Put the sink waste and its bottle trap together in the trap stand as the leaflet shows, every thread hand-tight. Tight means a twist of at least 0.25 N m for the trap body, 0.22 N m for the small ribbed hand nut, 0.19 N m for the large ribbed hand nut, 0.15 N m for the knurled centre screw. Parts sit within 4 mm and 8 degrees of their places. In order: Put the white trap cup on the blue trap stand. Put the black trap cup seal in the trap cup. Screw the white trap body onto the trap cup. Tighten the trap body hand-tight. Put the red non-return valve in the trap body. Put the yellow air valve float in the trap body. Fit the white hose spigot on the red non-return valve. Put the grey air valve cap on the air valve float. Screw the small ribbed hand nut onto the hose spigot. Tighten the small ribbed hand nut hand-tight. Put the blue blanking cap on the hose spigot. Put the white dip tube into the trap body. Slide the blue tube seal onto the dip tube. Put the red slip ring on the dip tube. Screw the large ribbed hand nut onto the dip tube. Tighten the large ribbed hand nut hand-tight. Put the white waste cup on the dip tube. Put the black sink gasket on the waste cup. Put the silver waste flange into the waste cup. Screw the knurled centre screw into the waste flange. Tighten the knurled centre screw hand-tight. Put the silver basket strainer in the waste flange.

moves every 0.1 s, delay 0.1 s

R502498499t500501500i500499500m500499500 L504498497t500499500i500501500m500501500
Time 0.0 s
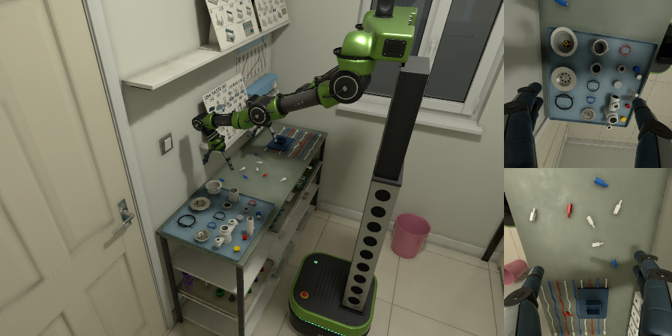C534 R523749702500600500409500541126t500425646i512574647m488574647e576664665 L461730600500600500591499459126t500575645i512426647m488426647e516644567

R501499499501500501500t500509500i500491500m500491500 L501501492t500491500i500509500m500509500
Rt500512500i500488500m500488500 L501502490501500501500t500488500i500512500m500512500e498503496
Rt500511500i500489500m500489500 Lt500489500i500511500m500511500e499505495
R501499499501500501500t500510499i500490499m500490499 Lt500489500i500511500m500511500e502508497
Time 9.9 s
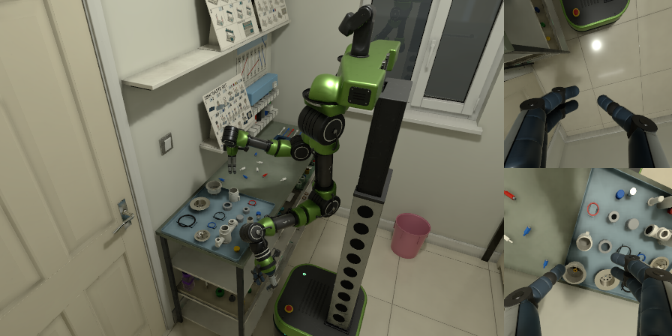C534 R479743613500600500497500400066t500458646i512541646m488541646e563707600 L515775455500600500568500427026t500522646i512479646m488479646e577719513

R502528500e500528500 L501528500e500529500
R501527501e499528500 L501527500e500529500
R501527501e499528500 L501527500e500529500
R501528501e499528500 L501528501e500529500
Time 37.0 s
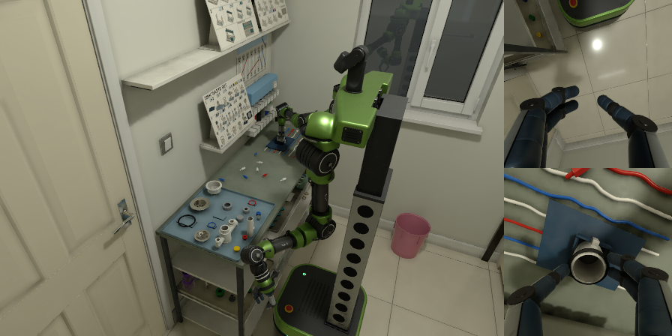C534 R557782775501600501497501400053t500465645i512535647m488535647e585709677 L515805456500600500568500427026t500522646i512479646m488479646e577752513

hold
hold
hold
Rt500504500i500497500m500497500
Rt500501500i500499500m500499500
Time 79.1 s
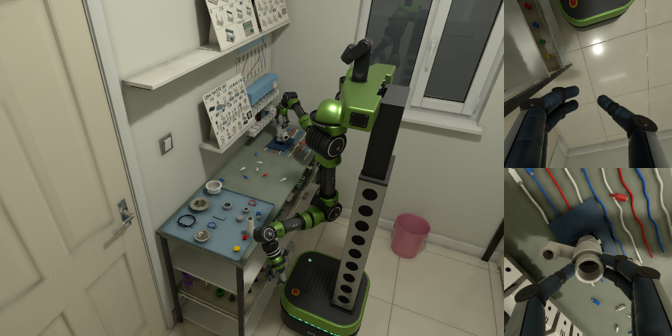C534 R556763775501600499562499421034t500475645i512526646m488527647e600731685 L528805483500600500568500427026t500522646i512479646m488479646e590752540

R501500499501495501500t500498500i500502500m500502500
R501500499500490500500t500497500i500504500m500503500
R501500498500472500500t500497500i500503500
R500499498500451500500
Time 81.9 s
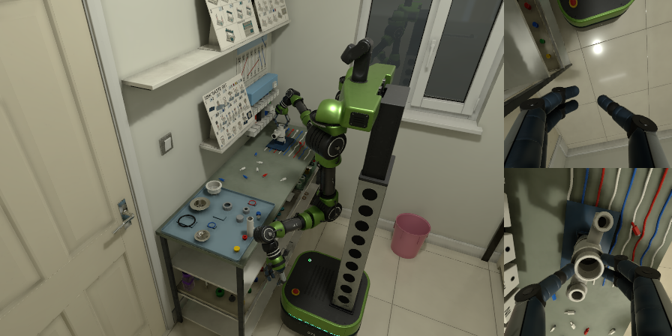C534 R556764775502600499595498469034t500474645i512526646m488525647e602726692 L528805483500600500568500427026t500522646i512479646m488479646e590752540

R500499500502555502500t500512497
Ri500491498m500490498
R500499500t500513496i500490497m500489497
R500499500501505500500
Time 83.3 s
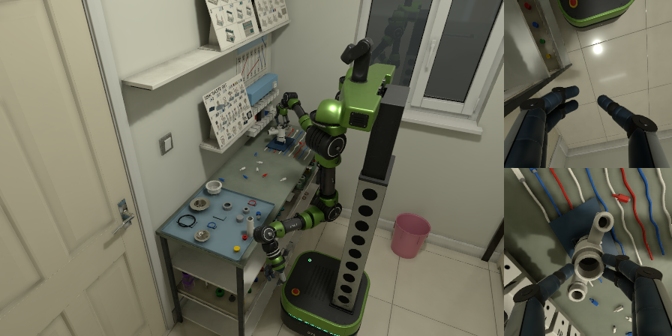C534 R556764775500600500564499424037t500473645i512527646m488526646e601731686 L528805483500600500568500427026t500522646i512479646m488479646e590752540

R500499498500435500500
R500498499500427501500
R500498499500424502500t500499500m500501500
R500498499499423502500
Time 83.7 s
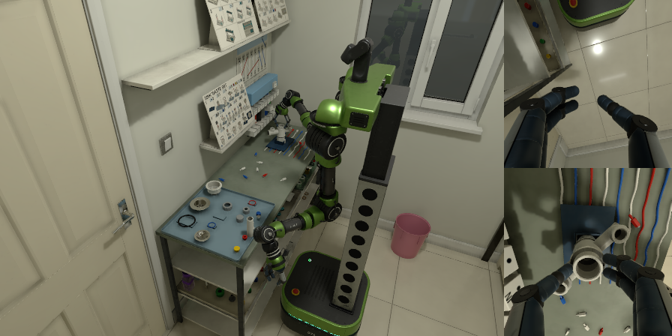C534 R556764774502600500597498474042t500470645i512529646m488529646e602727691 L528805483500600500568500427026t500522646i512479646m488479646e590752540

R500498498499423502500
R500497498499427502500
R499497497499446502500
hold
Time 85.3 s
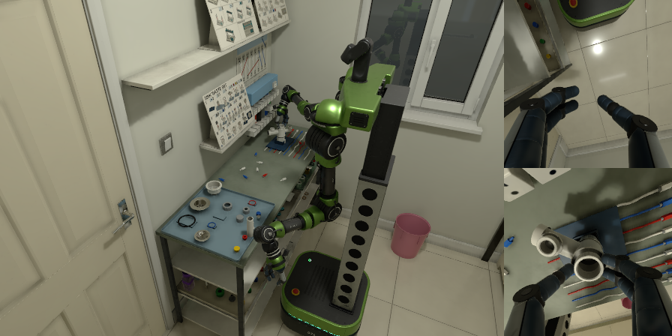C534 R556764774500600500569500573038t500472645i512527646m488527646e598708706 L528805483500600500568500427026t500522646i512479646m488479646e590752540

R500499500500551500500t500505499i500496499m500496499
R501499499500569500500t500505499i500494499m500493499
R501499498500578500500m500494499
R500500498500582501500i500497500
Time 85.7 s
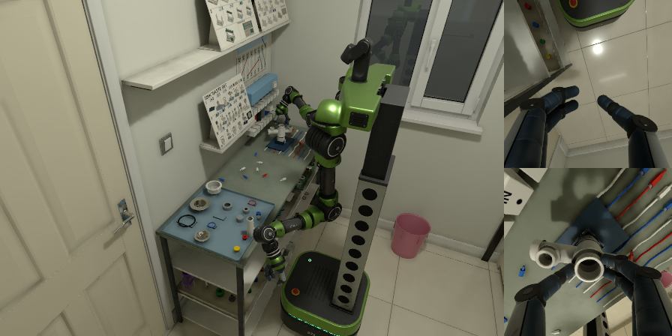C534 R556764775502600500596498528035t500474645i512525646m488527646e600716700 L528805483500600500568500427026t500522646i512479646m488479646e590752540

R499499498501579501500t500506498i500496499m500494499
R499499499502562502500t500507498i500495499
R499499499502541502500t500508498m500494499
R500499500502525501500
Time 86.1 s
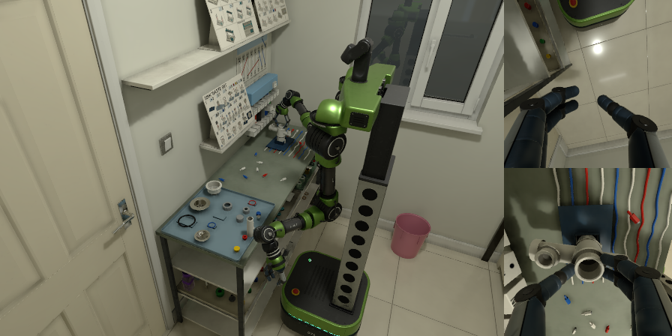C534 R556764775501600499588499452034t500475645i512525646m488526646e602728690 L528805483500600500568500427026t500522646i512479646m488479646e590752540

R500499499501517501500t500509497i500493498m500492498
R500499499501514500500
R500499499501514500500t500511497i500492498m500491498
R500499499501513500500
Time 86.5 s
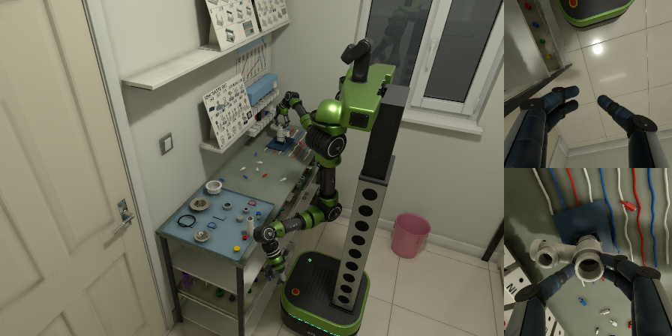C534 R556764775500600499576499435033t500475645i512525646m488526646e602730687 L528805483500600500568500427026t500522646i512479646m488479646e590752540

R500499499501513500500t500512496i500490498m500489497
R501499499500513500500
R501499499500512500500t500514496i500489498m500488497
R500499499500509501500
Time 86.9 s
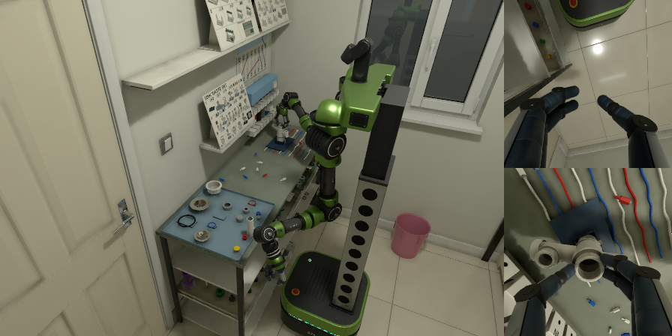C534 R556764775500600499566499425033t500475645i512525646m488526646e601731686 L528805483500600500568500427026t500522646i512479646m488479646e590752540

R500499499t500515495i500488497m500487497
hold
R500499499501501500500t500517494i500486496m500486496
hold
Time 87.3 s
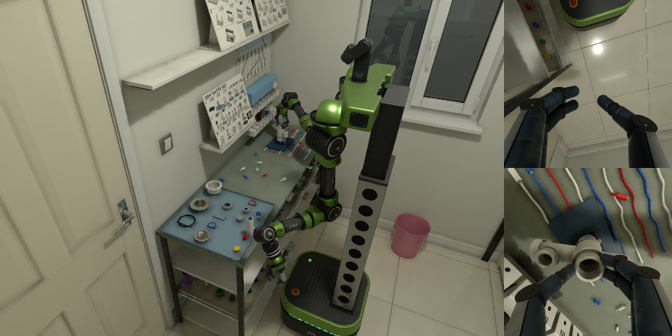C534 R556764775500600499562499421033t500475645i512525646m488525646e601731685 L528805483500600500568500427026t500522646i512479646m488479646e590752540

Rt500519494i500485496m500484496
hold
Rt500515495i500488497m500487497
R501499499500498500500t500505499i500496499m500496499
R501499499500497500500t500499500i500501500m500501500
R501499499500495500500t500498500i500502500m500502500
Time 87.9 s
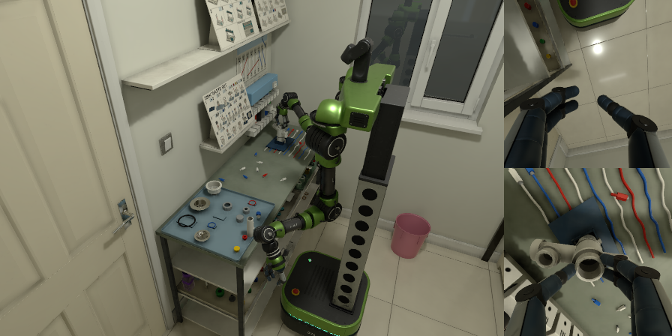C534 R556764775500600500562499422033t500475645i512525646m488525646e600731685 L528805483500600500568500427026t500522646i512479646m488479646e590752540

R501499499500490500500t500497500i500503500m500503500
R500499498500472500500m500503500
R500499498500451500500i500502500
R500499498500435501500t500499500
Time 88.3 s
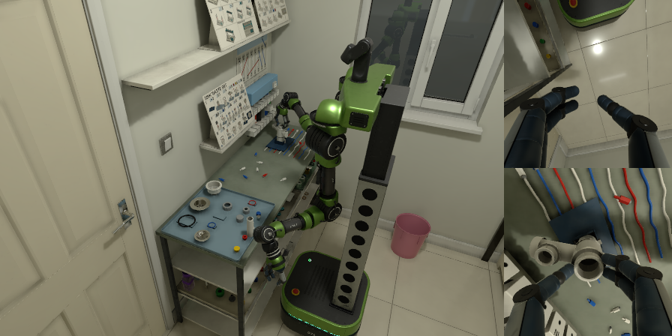C534 R556764775501600499571499429039t500472645i512528646m488528646e601731686 L528805483500600500568500427026t500522646i512479646m488479646e590752540

R500498499500427501500
R500498499500424502500t500500499
R500498499500423502500t500500499
R500498498499423502500
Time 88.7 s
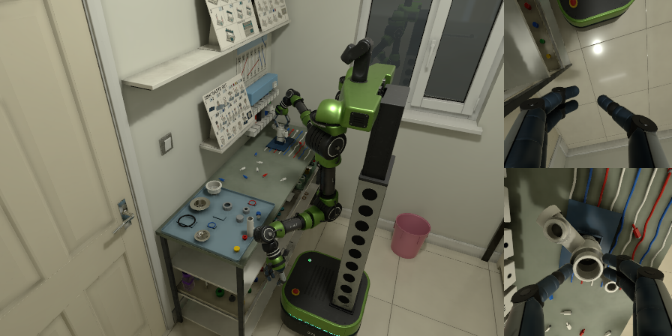C534 R556764774502600500600498495041t500471645i512529646m488529646e602724694 L528805483500600500568500427026t500522646i512479646m488479646e590752540

R500497497499427502500
R500496497499446502500
hold
Rt500500501
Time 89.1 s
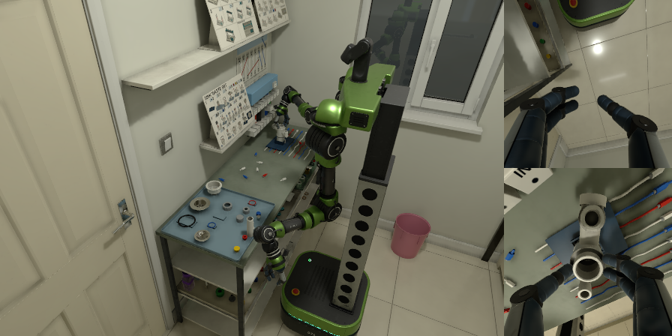C534 R556764774501600501575499566041t500471644i512529646m488529646e598710704 L528805483500600500568500427026t500522646i512479646m488479646e590752540

R500498498t500499501
Ri500501500
hold
Rt500503500i500496500m500496500
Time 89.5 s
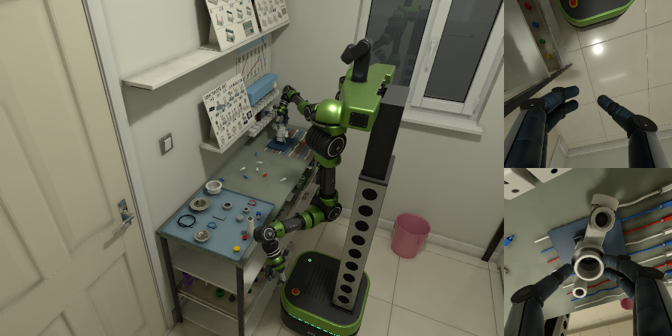C534 R556764774500600500567500574042t500470645i512529646m488529646e598708706 L528805483500600500568500427026t500522646i512479646m488479646e590752540

R500499499500501500500t500504500m500495500
R500499499500503500500
R500499498500504500500t500504500i500501500m500501500
R500499498500505500500i500497499m500497499
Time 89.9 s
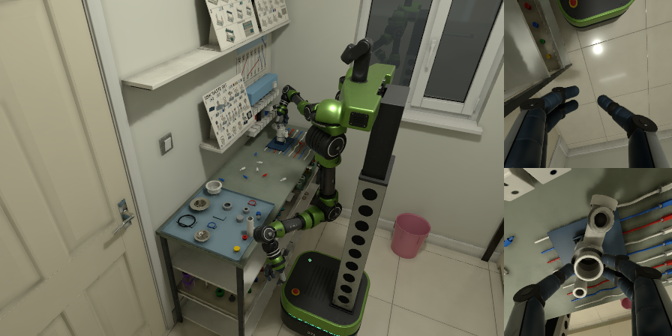C534 R556764774500600500568500573037t500473645i512527647m488527647e598708706 L528805483500600500568500427026t500522646i512479646m488479646e590752540

R500499498500507500500t500504499i500496499m500495499
R501499499500510500500t500505499i500494499m500493499
R501499499500513500500t500506498
R501499499500514500500t500507498i500494499m500492498
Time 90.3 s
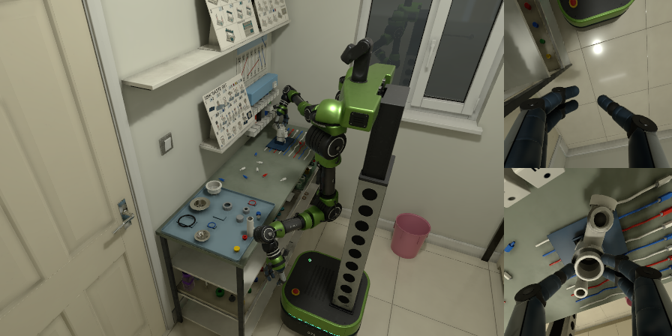C534 R556764774500600500574500568036t500474645i512526646m488527647e598709705 L528805483500600500568500427026t500522646i512479646m488479646e590752540

R500499499500514500500t500508498i500494499m500491498
R500499498500514500500t500508498i500493499
R500499498500514500500t500509497i500492498m500492498
R500499498500514500500
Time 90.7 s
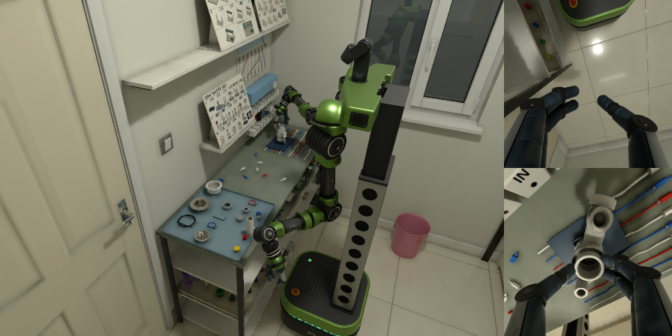C534 R556764774501600500583500555034t500475645i512526646m488525646e599713703 L528805483500600500568500427026t500522646i512479646m488479646e590752540

R500499499500514500500t500511497i500490498m500491498
R500499499500514501500
R500499499500514501500t500512496i500489497m500489497
R501499499500514501500
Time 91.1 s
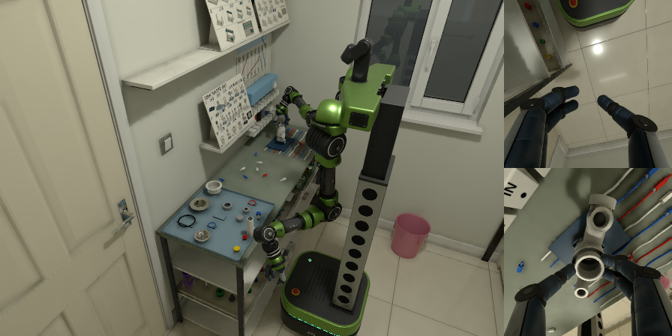C534 R556764774501600500591500542033t500475645i512526646m488525646e600716701 L528805483500600500568500427026t500522646i512479646m488479646e590752540

R501499498500515500500t500514496i500488497m500488497
R500499498500515500500
R500499499500514500500t500516495i500486497m500487497
R500499499500514500500
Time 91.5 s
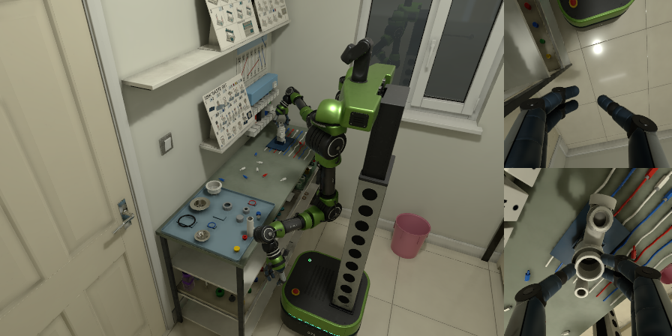C534 R556764774501600500596499527033t500476645i512526646m488525646e601719699 L528805483500600500568500427026t500522646i512479646m488479646e590752540

R500499499500514500500t500517494i500485496m500485496
R500499498500514501500
R500499498501514501500t500519493i500484495m500484495
R500499498501514501500
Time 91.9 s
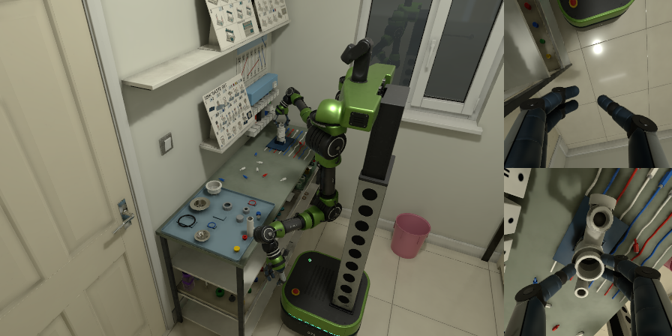C534 R556764775501600499599500513032t500476645i512526646m488525646e601721697 L528805483500600500568500427026t500522646i512479646m488479646e590752540

R500499499500511500500
R500499499500509500500
R500499499500506500500
R500499498500505500500
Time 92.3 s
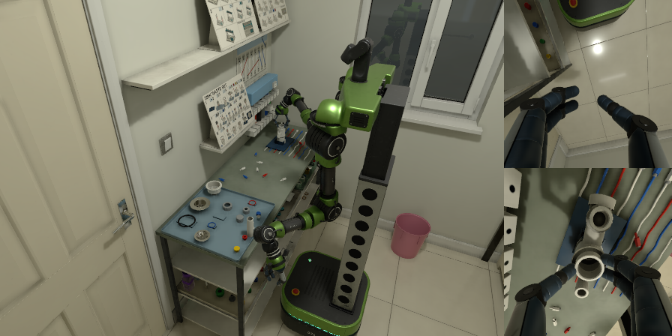C534 R556764775501600500600499500032t500476644i512526646m488525646e602723695 L528805483500600500568500427026t500522646i512479646m488479646e590752540

R500499498500505501500
R500499498500505501500
R500499499500505501500
R500499499500505500500
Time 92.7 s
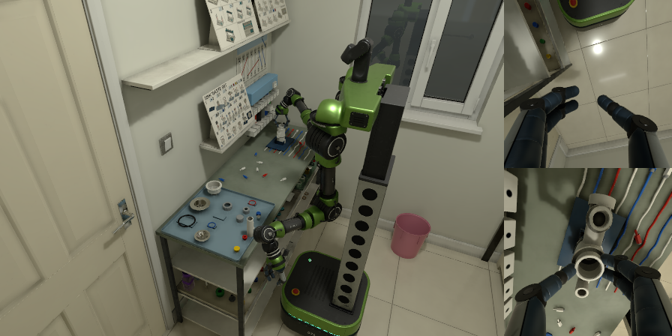C534 R556764774500600500600500496032t500476644i512526646m488525646e602724694 L528805483500600500568500427026t500522646i512479646m488479646e590752540

R500499499500505500500
R500499498500499500500
hold
hold
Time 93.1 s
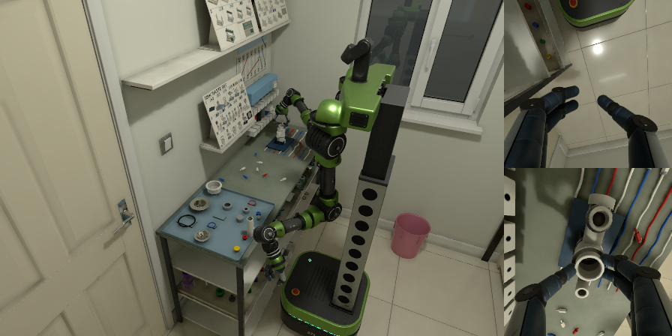C534 R556764775501600499600499493032t500476644i512526646m488525646e602724694 L528805483500600500568500427026t500522646i512479646m488479646e590752540

hold
hold
R501499499500510501500
R500499500500518501500
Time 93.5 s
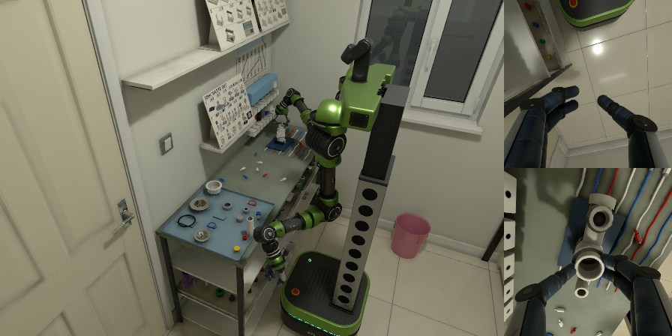C534 R556764774501600499600499494032t500476644i512526646m488525646e602724694 L528805483500600500568500427026t500522646i512479646m488479646e590752540

R500499499500517501500
R500499499501511500500
hold
hold
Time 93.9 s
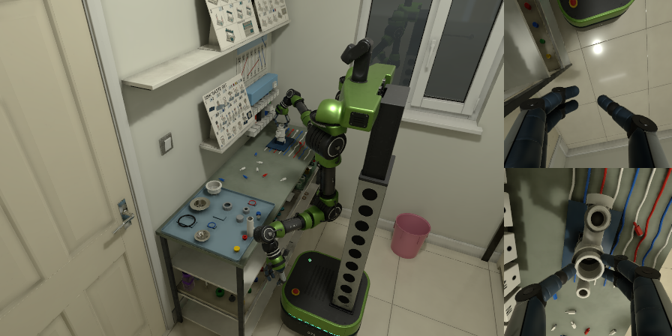C534 R556764775500600500598500479032t500476644i512525646m488525646e602726692 L528805483500600500568500427026t500522646i512479646m488479646e590752540

R500499498500502500500
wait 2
Rt500514496i500487497m500487497
Rt500505499i500496499m500496499
Rt500499500i500501500m500501500
Rt500498500i500502500m500502500
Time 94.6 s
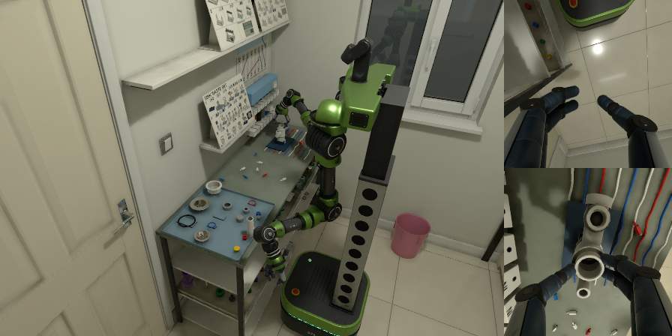C534 R556764775501600500598499478033t500475645i512526646m488525646e602726692 L528805483500600500568500427026t500522646i512479646m488479646e590752540

Rt500497500i500503500m500503500
R501499499t500497500i500503500m500503500
Ri500503500m500503500
hold
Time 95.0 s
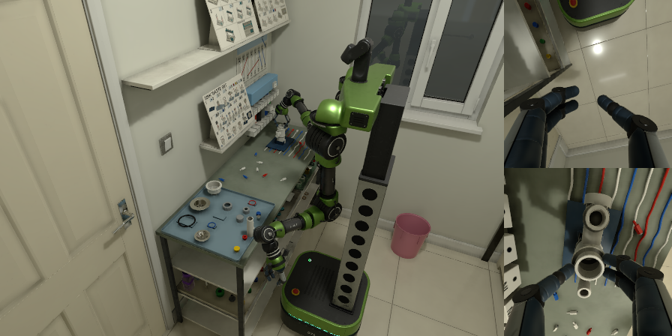C534 R556764774501600499597499478039t500472645i512529646m488528646e602726692 L528805483500600500568500427026t500522646i512479646m488479646e590752540

R500497499t500499500i500501500
R500489499t500498500m500501500
R500480499501500501500
R501472499t500498500
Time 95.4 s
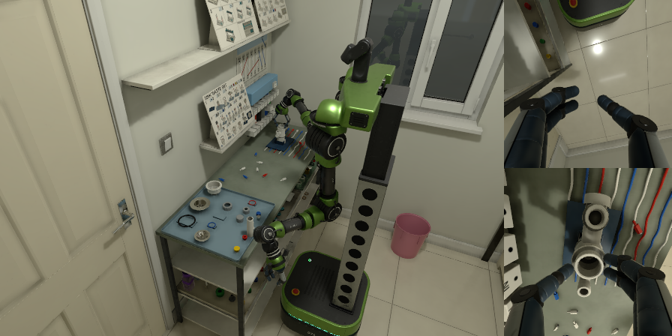C534 R556763775500600500597499477043t500470645i512530646m488530646e602726692 L528805483500600500568500427026t500522646i512479646m488479646e590752540

R501471499
R501477499
hold
hold
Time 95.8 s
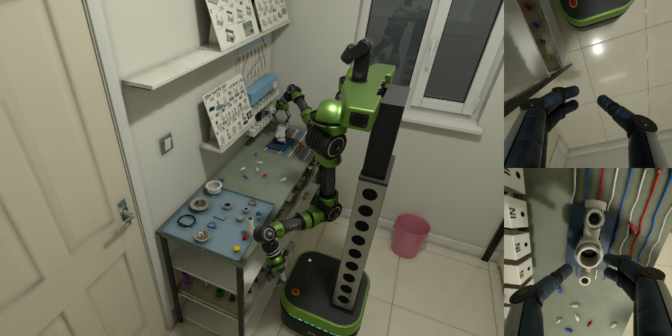C534 R556755775500600500597500477044t500469645i512530646m488530646e602725693 L528805483500600500568500427026t500522646i512479646m488479646e590752540

hold
hold
R500508499
R500517500
R500525500
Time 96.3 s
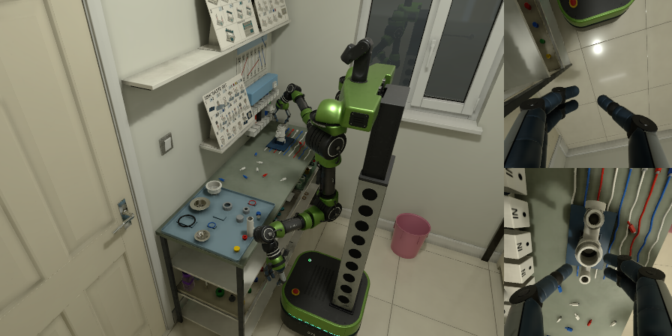C534 R556755775500600500597500477044t500469645i512530646m488530646e602725693 L528805483500600500568500427026t500522646i512479646m488479646e590752540

R500526500
R501519499
R501510499
hold
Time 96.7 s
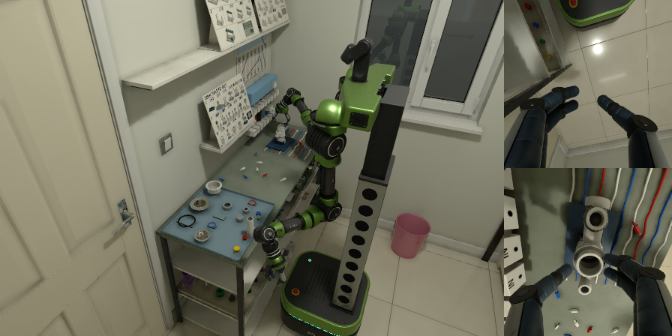C534 R556762775500600500597500477044t500469645i512530646m488530646e602726692 L528805483500600500568500427026t500522646i512479646m488479646e590752540

hold
hold
Rt500503500i500496500m500496500
Rt500504500m500495500
Ri500496500
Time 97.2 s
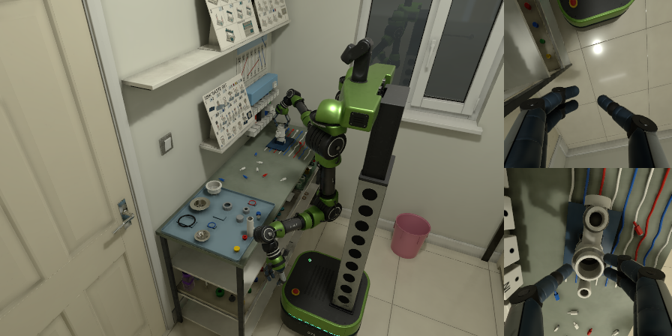C534 R556764775500600500597500477044t500469645i512530646m488530646e602726692 L528805483500600500568500427026t500522646i512479646m488479646e590752540

Rt500504500i500496500m500495500
Rt500504500i500496500m500495500
Rt500499500i500501500m500499500
Rt500509498i500493499m500492498
Rt500520493i500485495m500484495
Rt500528488i500478492m500478492
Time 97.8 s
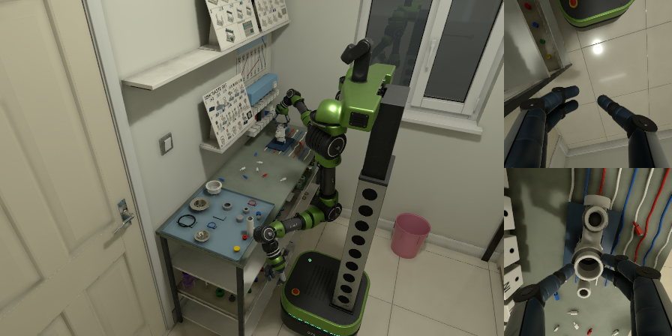C534 R556763775500600500597500477034t500474645i512525646m488525647e602726692 L528805483500600500568500427026t500522646i512479646m488479646e590752540

R500499499500501500500t500526489
R500498499500503500500t500526489i500478493m500477492
R500498499500506500500
R500498499500509500500
R500498499500511500500
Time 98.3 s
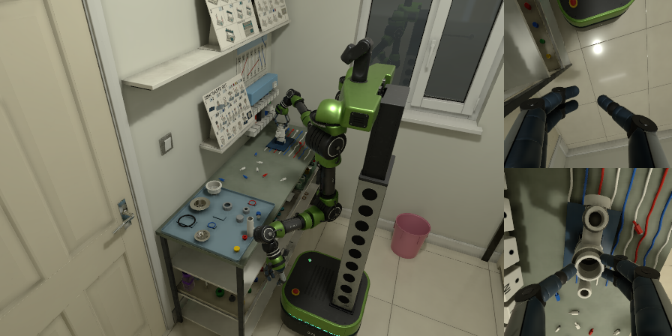C534 R556764775500600500597500475032t500476644i512525646m488524646e602727691 L528805483500600500568500427026t500522646i512479646m488479646e590752540

R500498499500512500500
R500498499500513501500
R500499498500498500500
hold
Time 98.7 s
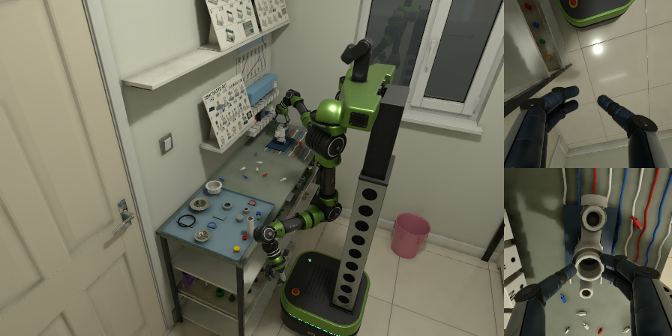C534 R556764775500600500593500464032t500476644i512525646m488525646e602727690 L528805483500600500568500427026t500522646i512479646m488479646e590752540

hold
R501498499
hold
Rt500518494i500484495m500483495
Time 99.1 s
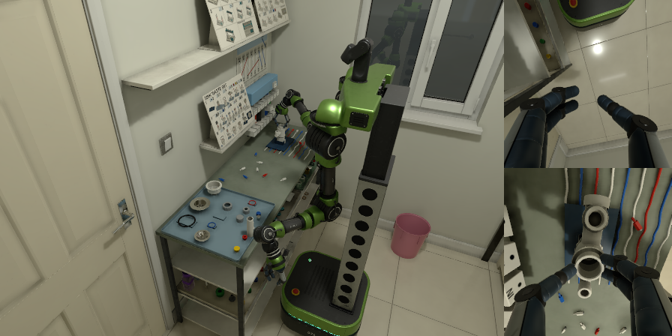C534 R556764775501600499595499469032t500476644i512525646m488524646e602727691 L528805483500600500568500427026t500522646i512479646m488479646e590752540

Rt500505499i500495499m500495499
Rt500499500i500501500m500501500
Rt500498500i500502500m500502500
Rt500497500i500503500m500503500
Ri500503500m500503500
Rt500498500i500503500
Ri500502500m500503500
R500497499t500498501
R500489499t500498501
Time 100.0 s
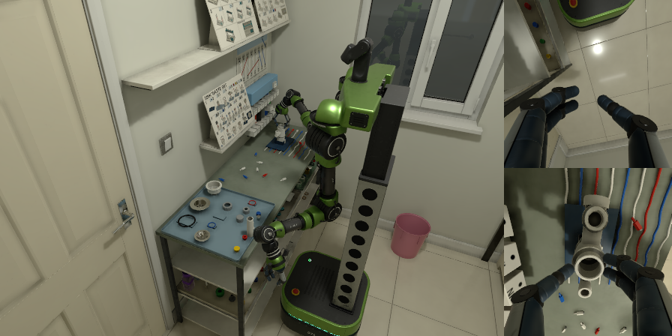C534 R556763775500600500595500469041t500471644i512530646m488529647e602727691 L528805483500600500568500427026t500522646i512479646m488479646e590752540

R500480499t500498501
R501473498501500501500
R501472498t500499500
R501479499
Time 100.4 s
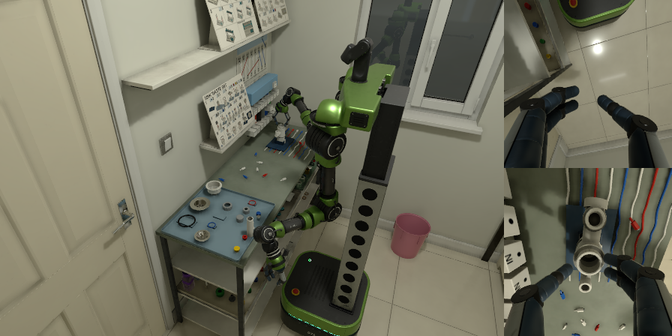C534 R556759775500600500595500469044t500469646i512530646m488531647e602726692 L528805483500600500568500427026t500522646i512479646m488479646e590752540

hold
R500494499
hold
hold
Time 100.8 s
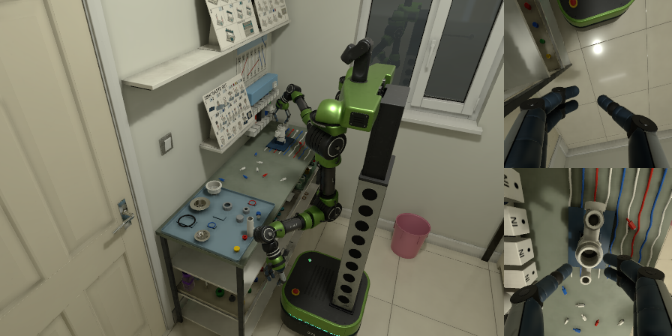C534 R556754775500600500595501469045t500468645i512530646m488531647e602725693 L528805483500600500568500427026t500522646i512479646m488479646e590752540

hold
R498499488500498500500t500505500i500495500m500495500
R495500475500496500500
R490500452500491500500t500505500m500495500
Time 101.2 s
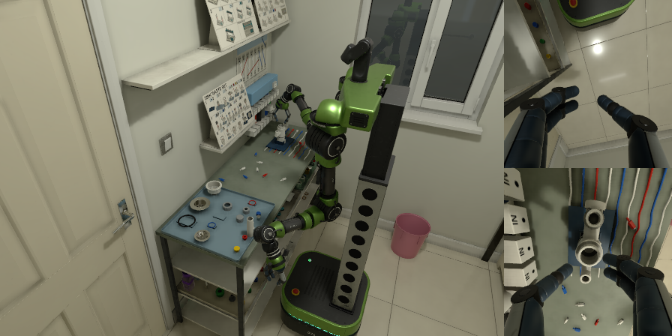C534 R555754774500600500595501470041t500470645i512528646m488529647e602726692 L528805483500600500568500427026t500522646i512479646m488479646e590752540

R486500433500486500500t500505500i500495500m500495500
R482501417500482500500t500507498i500495499m500495499
R481501410500480499500t500502500i500498500m500497500
R480501406499478499500t500506499i500496499m500495499
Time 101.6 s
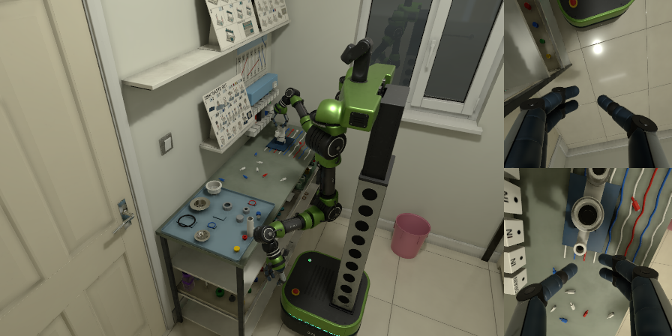C534 R551754754499600501599501484028t500477645i512523646m488523646e602734682 L528805483500600500568499427026t500522646i512479646m488479646e590752540

R480501406499477499500t500499501i500500501m500500501
R480501405499475500500m500501500
R480502405499474500500t500497501
R480502405499473500500m500501500
